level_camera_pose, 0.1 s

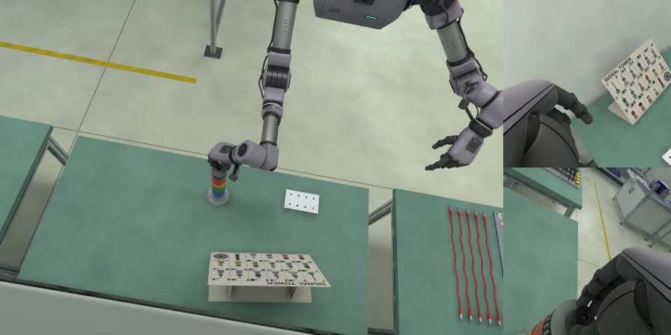R -4 1129 503, 0 100 -2, -85 1 53, 17, tips 15 31 124, 22 63 125, 5 63 124, -12 43 56, -28 40 51. L 671 898 462, -22 97 12, 38 -3 93, 48, tips 15 -3 124, 24 -90 126, 5 -43 74, -11 -40 66, -27 -38 59. Base. Camera 1452, 9 91 41, 99 -10 0
R499782376500600498415501553017t500500500i500500500m500500500r500500500l500500500 L668725366478597512538497593048t500500500i500500500m500500500r500500500l500500500 B500500500

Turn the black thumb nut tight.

R499782376500600500447500585003t502515495i499490497m500493497l500499500 Lr500500499
